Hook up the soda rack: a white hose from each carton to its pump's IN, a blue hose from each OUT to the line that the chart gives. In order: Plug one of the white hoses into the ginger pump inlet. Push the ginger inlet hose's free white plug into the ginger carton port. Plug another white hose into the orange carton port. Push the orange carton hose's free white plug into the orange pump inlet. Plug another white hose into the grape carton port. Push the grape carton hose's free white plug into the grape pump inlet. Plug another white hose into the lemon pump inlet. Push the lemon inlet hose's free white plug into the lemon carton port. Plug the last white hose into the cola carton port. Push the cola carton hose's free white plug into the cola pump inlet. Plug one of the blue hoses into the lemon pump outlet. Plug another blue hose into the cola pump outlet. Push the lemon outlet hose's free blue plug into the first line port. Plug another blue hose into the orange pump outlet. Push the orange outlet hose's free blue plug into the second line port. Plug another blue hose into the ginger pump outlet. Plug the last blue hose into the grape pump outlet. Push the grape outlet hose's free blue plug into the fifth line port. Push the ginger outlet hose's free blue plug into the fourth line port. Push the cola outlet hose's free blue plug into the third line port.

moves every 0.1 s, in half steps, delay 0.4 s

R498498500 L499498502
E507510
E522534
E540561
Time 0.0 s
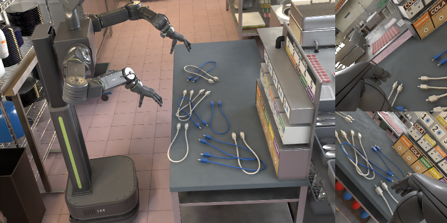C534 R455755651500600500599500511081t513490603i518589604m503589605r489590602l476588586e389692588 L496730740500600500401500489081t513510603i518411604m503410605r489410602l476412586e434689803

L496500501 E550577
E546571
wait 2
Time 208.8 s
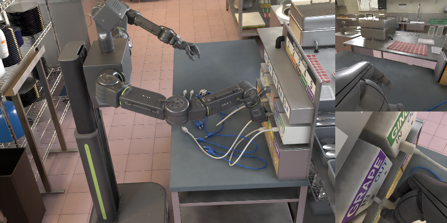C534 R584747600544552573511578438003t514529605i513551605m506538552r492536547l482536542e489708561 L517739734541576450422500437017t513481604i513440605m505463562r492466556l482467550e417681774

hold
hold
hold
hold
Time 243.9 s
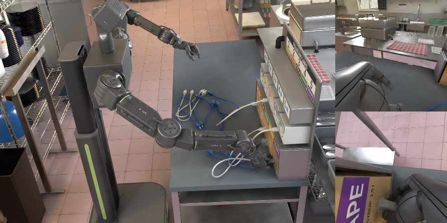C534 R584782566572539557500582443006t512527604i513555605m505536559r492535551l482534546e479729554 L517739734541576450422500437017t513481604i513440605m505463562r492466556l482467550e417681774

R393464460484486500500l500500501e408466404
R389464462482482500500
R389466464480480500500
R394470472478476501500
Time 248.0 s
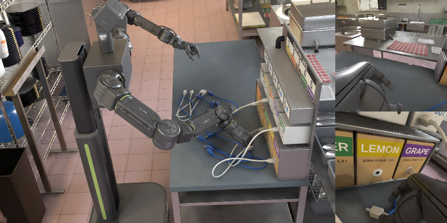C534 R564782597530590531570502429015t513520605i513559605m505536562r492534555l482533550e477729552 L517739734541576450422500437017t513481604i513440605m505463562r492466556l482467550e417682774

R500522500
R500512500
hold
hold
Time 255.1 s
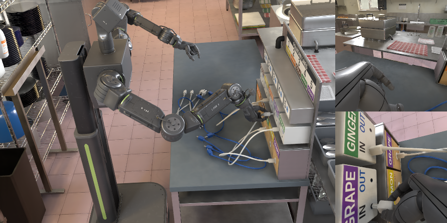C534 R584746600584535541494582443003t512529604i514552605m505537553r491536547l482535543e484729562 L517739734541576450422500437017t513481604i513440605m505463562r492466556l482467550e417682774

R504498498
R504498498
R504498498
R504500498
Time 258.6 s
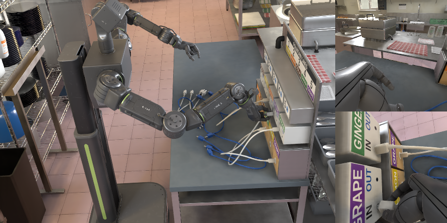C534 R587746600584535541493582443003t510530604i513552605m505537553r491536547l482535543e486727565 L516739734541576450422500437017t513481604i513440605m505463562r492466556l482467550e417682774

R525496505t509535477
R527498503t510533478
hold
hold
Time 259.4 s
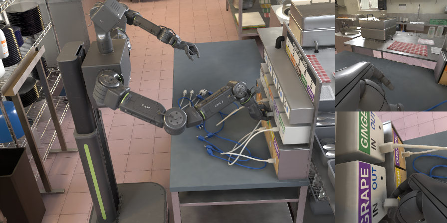C534 R589745601584536541493582443000t505537600i512559606m505537553r491536547l482535543e488726568 L516738734541576450422500437017t513481604i513440605m505463562r492466556l482467550e417682774

R516492502t512530481
hold
hold
hold
hold
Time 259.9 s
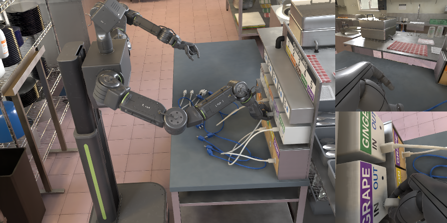C534 R589745601584536541493582443000t505538600i512560606m505537553r491536547l482535543e488725568 L516738734541576450422500437017t513481604i513440605m505463562r492466556l482467550e417682774

R504504498t513525485i510454476
R495508494t511521489i508458481
R491512493t510513494i506465487m500500502r500500501l500500501
R491512493t508497501i503483496m500500505r500499505l500499502
Rt507486503i500498499m500501506l501498506
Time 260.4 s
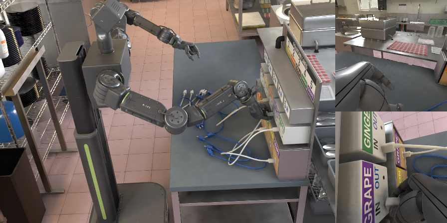C534 R590744601584536541493582443000t504540599i512562606m505537553r491536547l482535543e488725568 L516738734541576450422500437017t513481604i513440605m505463562r492466556l482467550e417682774

R494504497t507487502i499502499m500500505r500499504l500499504
R486500498504500496500t505489501m500500503r500500503
R476498499505500491500t501496501i499501501r500500504l500500501
R470500499507500487500t500501500m500500502r500500504l500500501
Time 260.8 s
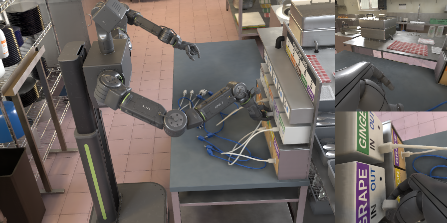C534 R589746600584535541494582443002t508531603i514555605m505537556r492535549l482535544e487727566 L517739734541576450422500437017t513481604i513440605m505463562r492466556l482467550e417682774

R470504501507498487500i500498500r500500505l501499502
R478504501t499502500r500500501
R486502500504500496500m500499501
R494500499502500498500
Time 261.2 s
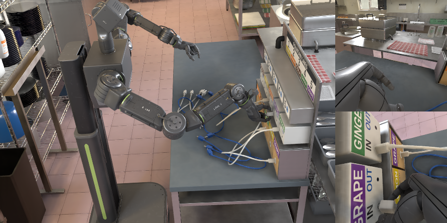C534 R587746600585532542496583444015t513520605i513558606m506537560r492534554l482534548e485728564 L517739734541576450422500437017t513481604i513440605m505463562r492466556l482467550e417682774

R496498500
hold
hold
hold
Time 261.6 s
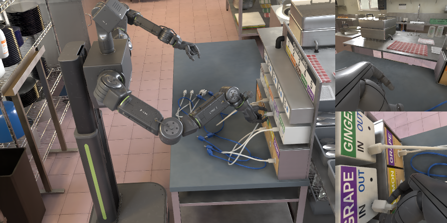C534 R583747600586527543500584446011t513522605i513556605m506537562r492534556l482533550e482732561 L517739734541576450422500437017t513481604i513440605m505463562r492466556l482467550e417682774

hold
R496498496t500503500i500498500
R493500495t501507498i501493498m500500498r500500498l500500499
R489500493t501512497i501489497m500500497l500500498
Rt500499500i500500501m500500501r500499500l500500501
R491498495t500500501i500501500m500500501r500500501l500500501
Rt501504499i501496499m500500499r500500499l500500499
Rt500497501i500502501m500500501r500501500l500500501
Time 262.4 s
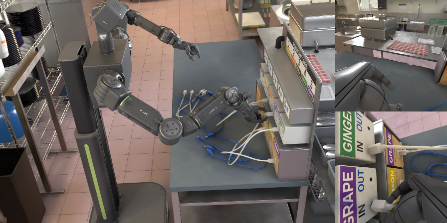C534 R583747600586527543500585447008t513525604i513554605m506536562r492534556l482533550e481732560 L517739734541576450422500437017t513481604i513440605m505463562r492466556l482467550e417682774

Rt499500501i499502501l500500501
Rt499497501i499499501r500500501
Rt500499500i500495500
hold
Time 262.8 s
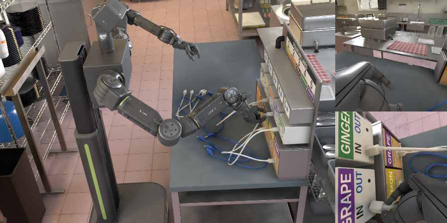C534 R582747600586527543500585447002t513529604i514551604m506536561r492534555l482533549e480732560 L517739734541576450422500437017t513481604i513440605m505463562r492466556l482467550e417682774

Ri500495500
Ri501494500
Rt501504499i501496498
Rt501511497i502490496m500500498r500500498l500500498
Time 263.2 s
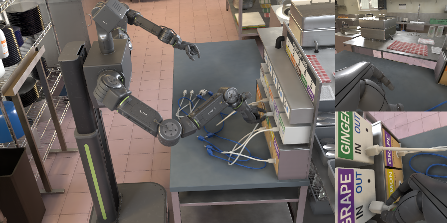C534 R582747600586527543500585447004t512527605i513550606m506536563r492534555l482533550e480732559 L517739734541576450422500437017t513481604i513440605m505463562r492466556l482467550e417682774

Rt501517495i502485493m500500497l501500498
Rt501516495r500500497
Rm500500497l501500498
Rt501510497i502489496m500500497r500500498
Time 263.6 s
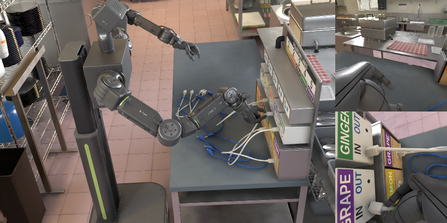C534 R582747599586527543500585447001t513527604i514546606m506536563r492534556l482533550e480732559 L517739734541576450422500437017t513481604i513440605m505463562r492466556l482467550e417682774

Rt500506499i501493498r500500498l500500498
Rm500500497r500500498l500500498
Rr500500498
Rt501507498i502492497r500501498l500501499
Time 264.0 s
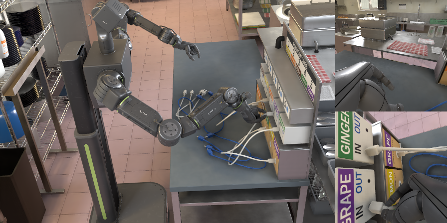C534 R582747600586527543500585447000t513529604i513546605m506536559r492534553l483533548e480732559 L517739734541576450422500437017t513481604i513440605m505463562r492466556l482467550e417682774

hold
Rt501508498i502491497m500501499l500501499
R502498500i501490497r499501499
R506496499t501509498l500501499
R510496501t501511497i501488496m500500499r500501499l500501499
R512494503t501513496i502486495r500501499
R512496503t502515495i503484494m500500499r500501499l500500499
Rt503517494i503482493
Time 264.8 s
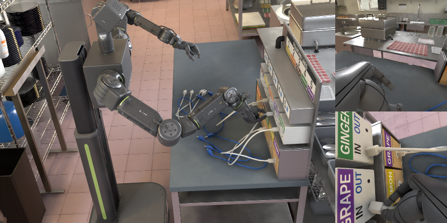C534 R582747600586527543500585447000t513529605i514546606m506537555r492535549l482534544e480732559 L516739734541576450422500437017t513481604i513440605m505463562r492466556l482467550e417682774

Rt503518493i503480491m500501499r500500499
Rt503519492i502479490
Rt503516494i502482492
Rt503509497i502489496m500499501r500500501l500500501
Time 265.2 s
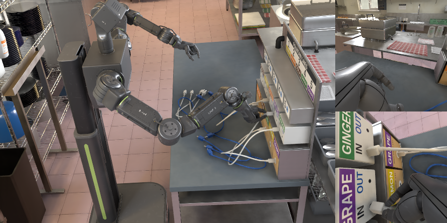C534 R582746599586527543500585447000t512530605i515546606m506537554r491536548l482535543e481732560 L516738734541576450422500437017t513481604i513440605m505463562r492466556l482467550e417682774

Ri502490497m500499503r500499502l501499502
R500500500500500500500
Rm500500503r500499502l501499502
R500500500r500500502
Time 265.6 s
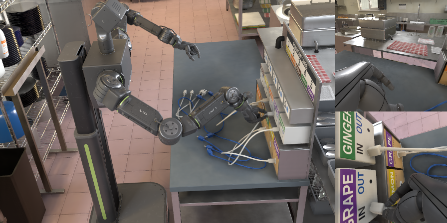C534 R583746599586527542500585447000t511531604i513546606m506538553r492536547l482535543e481732561 L516739734541576450422500437017t513481604i513440605m505463562r492466556l482467550e417682774

Ri501489496
Rr500500501l500500501
R498498498
hold
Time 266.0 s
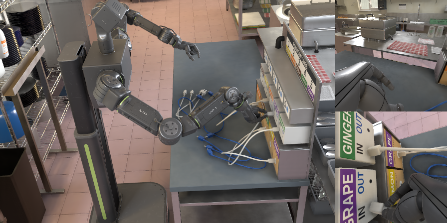C534 R583747599586527542499584446000t512530604i514546606m506537556r492535550l482534545e481732561 L516739734541576450422500437017t513481604i513440605m505463562r492466556l482467550e417682774

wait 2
R500498500i502490497m500499501
R502496502t501506498i501495498m500499502r500499501l500500501
R507496505t501499499i500503499m499500504r500500502l500499502
Rt501494500i499510500m499500504r500500503l500499503
Rt501494500i499510499r500500502
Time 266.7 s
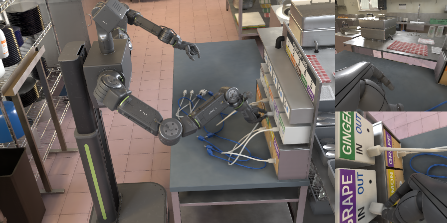C534 R583747599586527542499584446000t512530605i514545606m506537557r492535551l482534546e481732560 L517739734541576450422500437017t513481604i513440605m505463562r492466556l482467550e417682774

Rt500494501i499510499r500500502
Rt500498500i499507499
Ri499504499r500499501
Ri500500501
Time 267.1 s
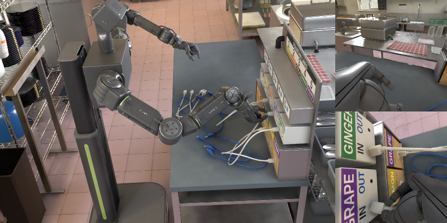C534 R583746600586527542499584447004t513527604i513550606m505537561r492535554l482533549e481732561 L516739734541576450422500437017t513481604i513440605m505463562r492466556l482467550e417682774

Ri500498501
R496496496
R484492488
R471484477500498498500t500499500
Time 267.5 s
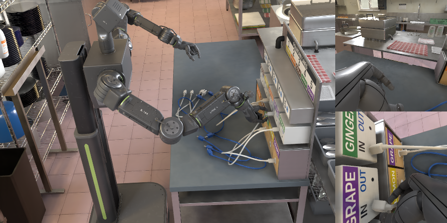C534 R584746600586527542500584446011t513524604i513558604m505536562r492534555l482533550e482732561 L517739734541576450422500437017t513481604i513440605m505463562r492466556l482467550e417682774

R450480469496496496500
R434476467492490497500t500499500i500501500
R426478472483486496500t500499500
R425480480477480495500t500498500i500501500e457492439
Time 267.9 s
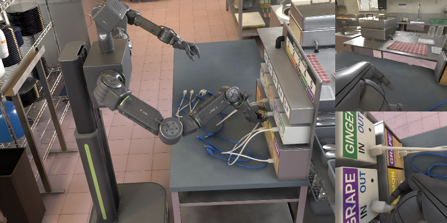C534 R583746599586527542499584446010t513524604i513556605m505536562r492533555l482533550e482732561 L517739734541576450422500437017t513481604i513440605m505463562r492466556l482467550e417682774

R428484488473476493500
R433486494471474493500t500498500i500501500
R433488498469472491500
R433488498467472492500
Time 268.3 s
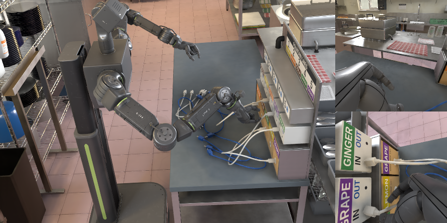C534 R573742595585528545504581442012t513522604i513557605m505536562r492533555l482533550e476733553 L516739734541576450422500437017t513481604i513440605m505463562r492466556l482467550e417682774

R435490497467472492500
R439494493467472492500
R443500490467470492500
R444504486467470492500
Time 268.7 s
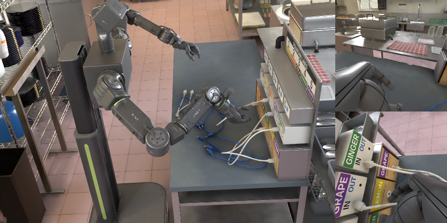C534 R562740594579532552516571431014t513520604i513558605m505536562r492533555l482533550e469731544 L517739734541576450422500437017t513481604i513440605m505463562r492466556l482467550e417682774

R444508484467472492500e455472457
R444510482469472493500
R446510484469472493500
R446508484469472493500
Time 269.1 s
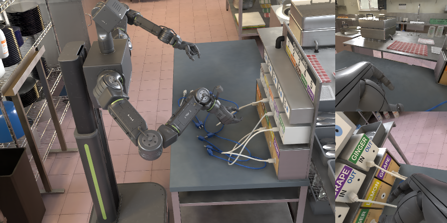C534 R553740593573539557530556423014t513520604i513558605m505536562r492533555l482533550e463729537 L517739734541576450422500437017t513481604i513440605m505463562r492466556l482467550e417682774

R448508484467472492500
R446508482467472492500
R446506482467472492500
R446504484469472491500
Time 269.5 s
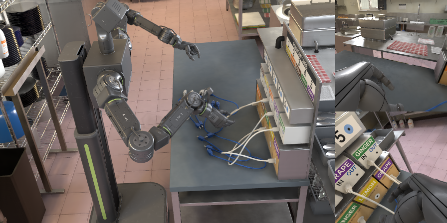C534 R544742591566546560544540420014t513520604i513558605m505536562r492533555l482533550e455724530 L516739734541576450422500437017t513481604i513440605m505463562r492466556l482467550e417682774

R446506486469472491500
R446506486469472491500
R448506486469474493500
R452506485473476493500
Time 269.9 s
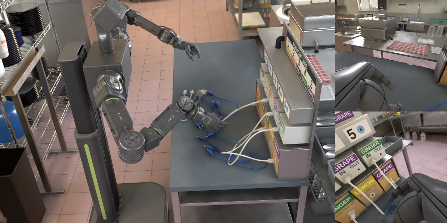C534 R536743588559554560558523422014t513520604i513558605m505536562r492533555l482533550e447720525 L517739734541576450422500437017t513481604i513440605m505463562r492466556l482467550e417682774

R460504488477482495500
R469504493483486496500
hold
hold
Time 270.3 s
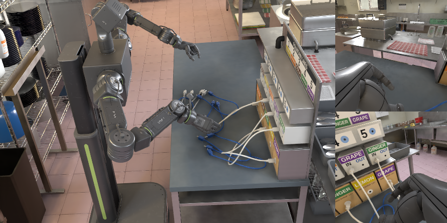C534 R527744586553562558570507429014t513520604i513558605m505536562r492533555l482533550e439714521 L516739734541576450422500437017t513481604i513440605m505463562r492466556l482467550e417682774

R496500498
hold
hold
hold
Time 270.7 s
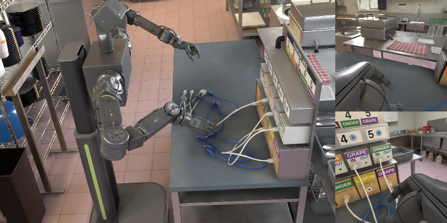C534 R523745585550566556575499434014t513520604i513558605m505536562r492533555l482533550e434710519 L516739734541576450422500437017t513481604i513440605m505463562r492466556l482467550e417682774

B500503500
B500513500
B500526500
B501539500
B501549500
B501557499
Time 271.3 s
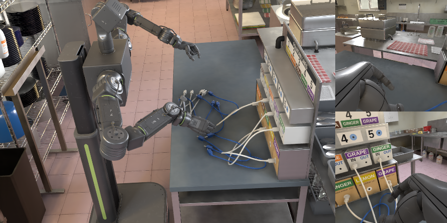C534 R522745585550566556575500434014t513520604i513558605m505536562r492533555l482533550e434709519 L516739734541576450422500437017t513481604i513440605m505463562r492466556l482467550e417682774

B500560499
B500560499
B501555500
B501548500
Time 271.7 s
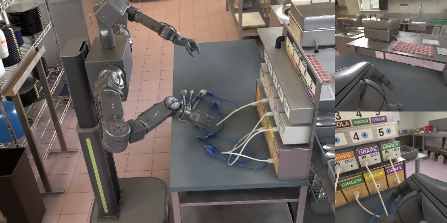C534 R523745599550566556575500434014t513520604i513558605m505536562r492533555l482533550e435710534 L517738749541576450422500437017t513481604i513440605m505463562r492466556l482467550e417682789

B500538500
B500526500
hold
hold
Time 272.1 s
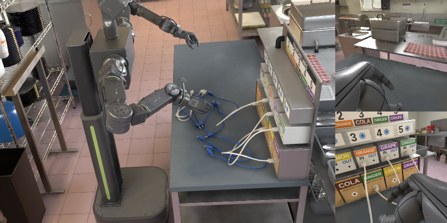C534 R523745625550566556575499434014t513520604i513558605m505536562r492533555l482533550e435709559 L518739774541576449422500437017t513481604i513440605m505463562r492466556l482467550e418682814

hold
hold
hold
hold
